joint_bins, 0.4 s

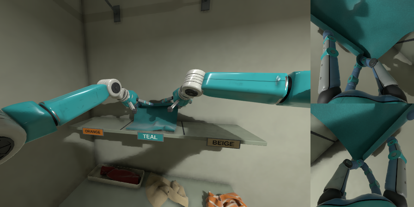R joints 69 31 -59 79 16 -59 67, 709 -111 1262, 91 7 -41, 41 3 91, 0, tips 0 -4 121, 75 0 122, 0 4 121, -75 0 122. L joints 58 12 -17 60 30 -44 0, 749 91 1250, 82 -41 -40, -36 18 -92, 0, tips 0 1 123, 83 0 119, 0 -5 127, -75 0 122. Torso joints 677. Base. Head 0 8. Camera 169 0 1332, 99 0 -14, 0 -100 0

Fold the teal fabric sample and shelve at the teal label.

127 127 128 125 127 130 128 0 128 128 128 128 128 128 128 128 128 128 128 128 130 127 128 122 130 132 125 0 128 128 128 128 128 128 128 128 128 128 128 128 128 128 128 128 128 128
